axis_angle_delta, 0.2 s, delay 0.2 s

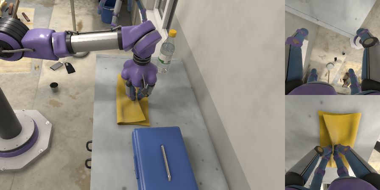R 779 -342 942, 5 -1 -100, -69 72 -4, 0, tips 0 -10 181, 14 2 182, 2 9 183, -12 -4 181. L 737 19 1071, 0 0 -100, -41 -91 0, 195, tips 0 110 179, 110 0 179, 0 -110 179, -110 0 179. Camera 630 -854 1554, 21 63 -75, 98 -14 16

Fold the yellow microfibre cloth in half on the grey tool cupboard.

right position: 0.4 0.0 1.2; rotation: -0.07 -1.00 0.00 5.0; thumb: 0.0 2.8 -1.9; index: -4.2 -0.2 -3.0; middle: -0.2 -4.4 -3.1; ring: 4.0 0.3 -3.1
